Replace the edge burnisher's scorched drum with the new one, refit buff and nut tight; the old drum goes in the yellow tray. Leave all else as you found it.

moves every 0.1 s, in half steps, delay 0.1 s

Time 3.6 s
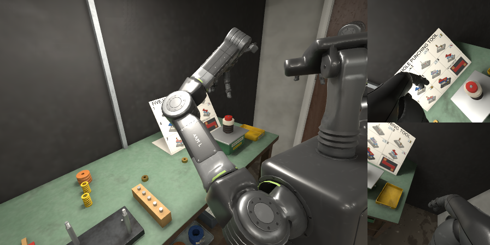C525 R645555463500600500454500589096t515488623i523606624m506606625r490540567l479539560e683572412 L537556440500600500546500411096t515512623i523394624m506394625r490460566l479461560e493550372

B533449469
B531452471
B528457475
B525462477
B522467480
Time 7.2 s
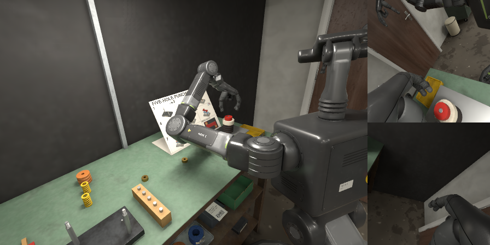C525 R691555489500600500469500595096t515488623i523606624m506606625r490540567l479539560e723573435 L550584459500600501402500482058t515490624i524417626m506416625r490460566l479461560e490585410

hold
L498498497
L497496495
hold
hold
hold
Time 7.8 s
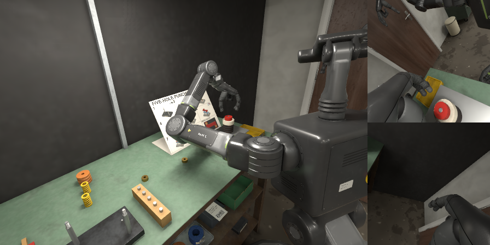C525 R691555489500600500469500595096t515488623i523606624m506606625r490540567l479539560e723573435 L550584459500600501402500482058t515490624i524417626m506416625r490460566l479461560e490585410

L500514496
L500530496
L500540496
L498540497
L498534497498500501500
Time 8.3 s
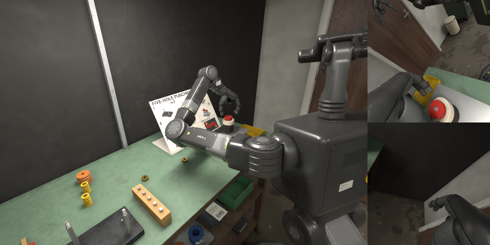C525 R691555489500600500469500595096t515488623i523606624m506606625r490540567l479539560e723573435 L550590458500600500402500482058t515490624i524417626m506416625r490460566l479461560e489588409

L501524497e495508492
L501512497
hold
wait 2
Lt500494500i500505500m500506500
Lt500488500i500511500m500511500
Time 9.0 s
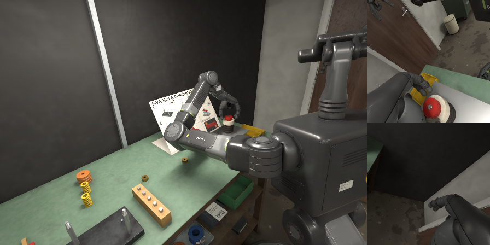C525 R691555489500600500469500595096t515488623i523606624m506606625r490540567l479539560e723573435 L550595458500600500402500482058t515490624i524417626m506416625r490460566l479461560e488590407

Lt500488500i500512500m500512500
Lt500489500i500513500m500512500
Lt500494500i500506500m500510500
Lt500503500i500506500m500505500
Lt501492498i499505498m500504498r500500499
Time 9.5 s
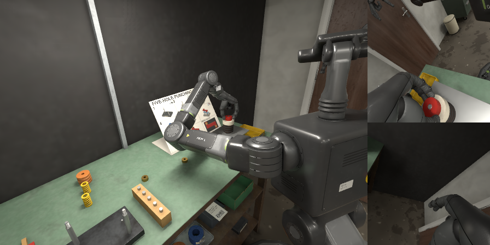C525 R691555489500600500469500595096t515488623i523606624m506606625r490540567l479539560e723573435 L550595458500600500402500482032t515478625i524432626m506431626r490460566l479461560e488590407

Lt502473492i498512496m500511495r500500497l500500498
Lt504458483i497518493m500517491l501500497
Lt504456481i497520493m499519491r500500497
L499498498502492499500t503465486i498517494m499517492r500500497l501499497
L500498500502476499500t502469489i498515495m500515494r500500497
